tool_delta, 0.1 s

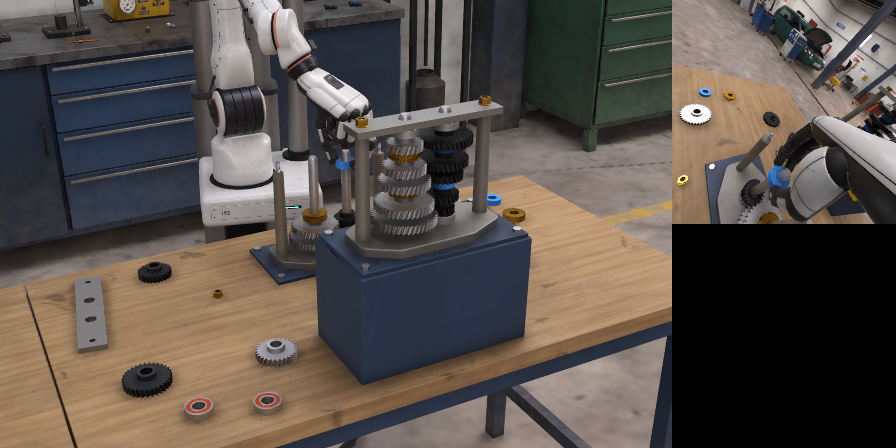R 5 662 1737, 0 100 0, 91 0 -42, 31, tips 21 39 176, 35 91 178, 9 92 177, -14 61 79, -32 59 72. Base. Camera 1676, -1 43 91, 100 2 0

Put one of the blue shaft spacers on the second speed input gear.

R500500506500500500485t504529491i497485495m500486495r500500500l500500500 B500500500
